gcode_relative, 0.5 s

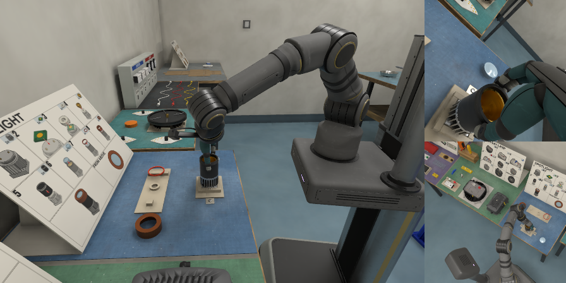R 460 186 914, 0 0 -100, 1 -100 0, 49, tips 8 8 104, 19 70 106, 4 70 105. Base. Camera 377 730 1256, 12 -88 -45, -99 -13 0

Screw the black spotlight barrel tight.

G91 G1 X-0.6 Y-19.3 Z39.3 A-0.1 B0.0 C1.6 S64.6
M100 (thumb) 3.1 -8.8 -0.1
M100 (index) -1.1 7.1 0.0
M100 (middle) -0.9 5.7 0.0
